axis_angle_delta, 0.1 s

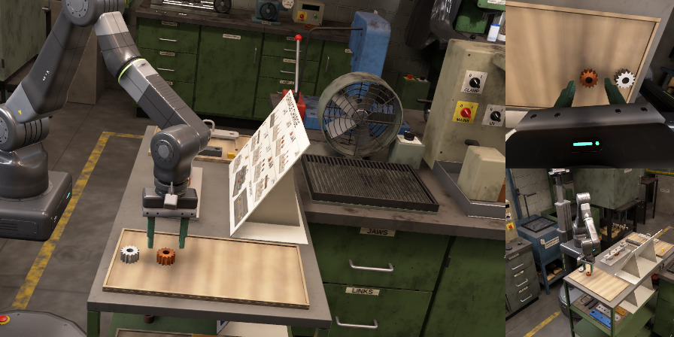R 479 -336 57, 0 0 -100, -99 -17 0, 56. Base. Camera 540 -1416 737, 9 91 -41, 99 -3 13

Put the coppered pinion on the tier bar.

position: 0.0 0.1 -0.8
base: 0.0 0.0 0.0
